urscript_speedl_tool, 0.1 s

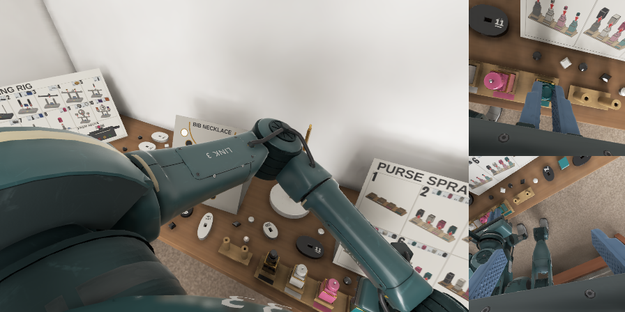R 410 211 10, 0 100 0, 74 0 -67, 110. L 280 516 145, 19 90 38, 89 0 -45, 14. Base. Head 42 42. Camera 624, 0 67 74, 100 0 0

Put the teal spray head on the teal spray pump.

speedl(in_tool([0.000, 0.000, 0.000, 0.00, 0.00, 0.00]), a=5) # right
rq_move(0) # right
speedl(in_tool([0.009, -0.001, -0.023, 0.00, 0.00, 0.00]), a=5) # left
rq_move(255) # left
set_base([0.000, 0.000, 0.00])
set_head([0.00, 0.00])
